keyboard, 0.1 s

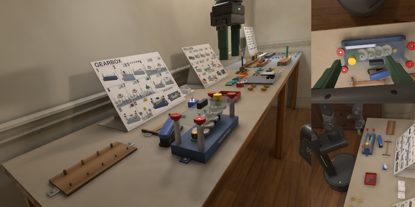R 199 40 540, 0 100 0, -63 0 -78, 80. Base. Camera 287, -3 28 96, 99 12 0

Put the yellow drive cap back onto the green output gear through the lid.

esc
